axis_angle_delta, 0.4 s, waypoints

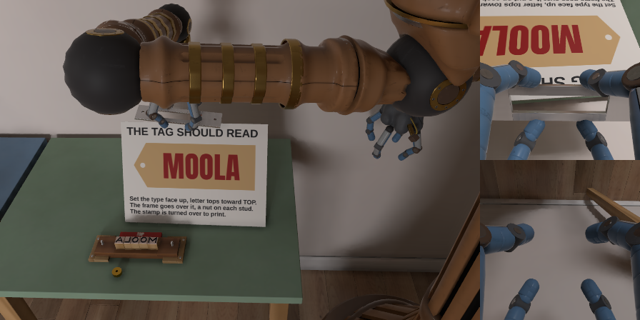R 365 -209 99, 16 2 -99, 98 13 16, 90, tips 0 -55 179, 54 0 179, 0 55 179, -54 0 179. L 661 360 315, 20 -4 -98, -6 100 -5, 70, tips 0 46 178, 46 1 178, -2 -44 178, -47 -1 178. Base. Camera -194 789 973, 61 -45 -66, -61 -79 -3

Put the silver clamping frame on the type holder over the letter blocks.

right position: 0.0 0.0 0.0; rotation: -0.94 0.29 -0.19 0.1; gripper: 9.0; index: 0.0 0.0 0.0; middle: 0.0 0.0 0.0; ring: 0.0 0.0 0.0
left position: -4.0 10.7 -8.7; rotation: -0.37 -0.92 -0.11 1.9; gripper: 5.5; thumb: 0.0 -1.0 -0.3; index: -1.2 -0.7 -0.4; middle: 0.7 1.1 -0.3; ring: 1.4 0.9 -0.5
base: 0.0 0.0 0.0
